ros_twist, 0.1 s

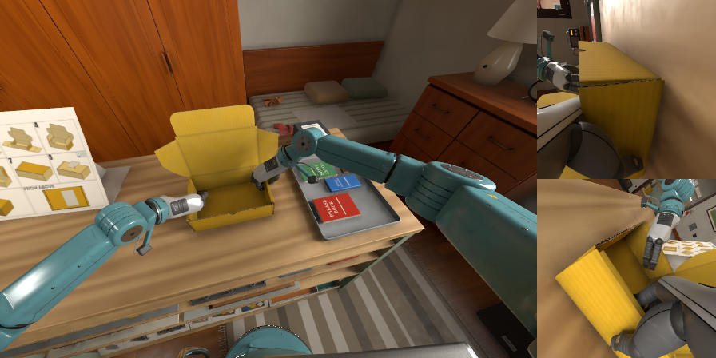R 560 -21 855, 31 6 -95, -17 98 0, 3, tips 15 37 124, 25 55 125, 3 56 125. L 521 204 849, 74 15 -65, -20 98 0, 4, tips 16 -36 124, 21 -55 124, 4 -55 122. Base. Head -4 48. Camera 156 -6 1333, 67 -5 -74, -7 -100 0

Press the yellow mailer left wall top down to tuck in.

right_twist: {linear: {x: 0.000, y: 0.000, z: 0.000}, angular: {x: 0.00, y: 0.00, z: 0.00}}
right_gripper: {position: 0.000}
right_thumb: {thumb_x: 0.000, thumb_y: 0.000, thumb_z: 0.000}
right_index: {index_x: 0.000, index_y: 0.000, index_z: 0.000}
right_middle: {middle_x: 0.000, middle_y: 0.000, middle_z: 0.000}
left_twist: {linear: {x: 0.000, y: 0.000, z: 0.000}, angular: {x: 0.00, y: 0.00, z: 0.00}}
left_gripper: {position: 0.001}
left_thumb: {thumb_x: 0.000, thumb_y: 0.000, thumb_z: 0.000}
left_index: {index_x: 0.000, index_y: 0.000, index_z: 0.000}
left_middle: {middle_x: 0.000, middle_y: 0.000, middle_z: 0.000}
cmd_vel: {linear: {x: 0.000, y: 0.000}, angular: {z: 0.00}}
head: {pan: 0.00, tilt: 0.00}
